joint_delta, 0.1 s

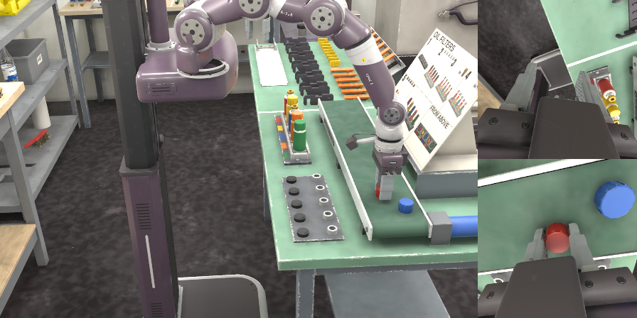R joints 19 62 28 60 0 30 -18, 499 -336 932, -1 0 -100, -1 -100 0, 33. L joints 57 25 18 114 0 23 0, 245 476 1111, 0 0 -100, 84 -55 0, 57. Torso joints 911. Base. Camera 112 -1519 1683, 2 88 -47, 100 -4 -4

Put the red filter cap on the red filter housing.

R499490502507498501503467 L500500500500500500500500 B500500500
